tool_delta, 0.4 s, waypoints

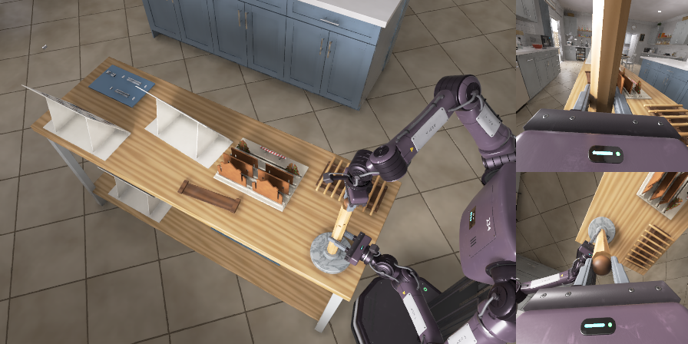R 265 1071 573, -1 100 0, -7 0 100, 33. L 259 1332 580, -81 0 59, 59 0 81, 38. Base. Camera 2375, -2 84 54, 100 2 0

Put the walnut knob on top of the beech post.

R501501505500500530494 L494499499500499501490
